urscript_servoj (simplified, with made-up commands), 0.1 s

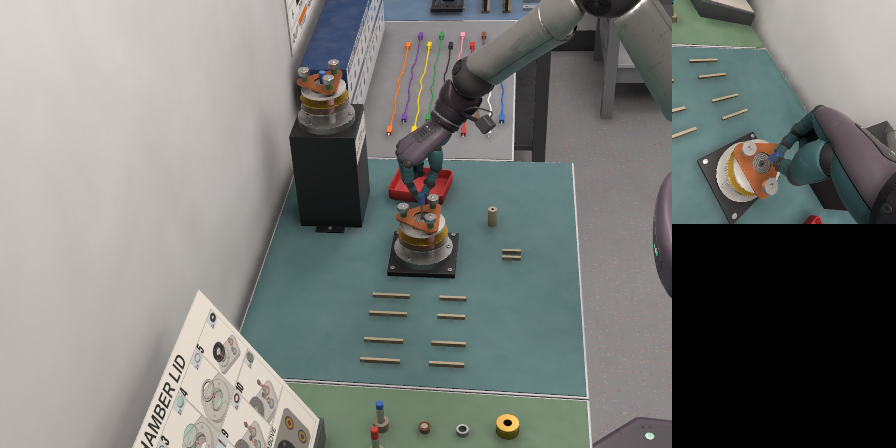R joints -3 36 -26 101 75 45 -107, 573 -54 155, 2 1 -100, 83 56 2, 0, tips 15 39 123, 17 54 125, 6 45 63, -11 43 56, -22 42 51. Torso joints 752. Base. Camera 308 1378 1180, 23 -77 -60, -97 -23 -8
servoj([-0.0454, 0.6369, -0.4597, 1.7671, 1.3101, 0.7886, -1.8616])
rq_move(255)
set_thumb([0.015, 0.039, 0.123])
set_index([0.017, 0.054, 0.125])
set_middle([0.006, 0.045, 0.063])
set_ring([-0.011, 0.043, 0.056])
set_little([-0.022, 0.042, 0.051])
set_torso([0.752])
set_base([0.000, 0.000, 0.0000])

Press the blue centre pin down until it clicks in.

servoj([-0.0459, 0.6362, -0.4605, 1.7658, 1.3072, 0.7896, -1.8578])
set_thumb([0.016, 0.054, 0.117])
set_index([0.019, 0.041, 0.119])
set_base([0.000, 0.000, 0.0001])
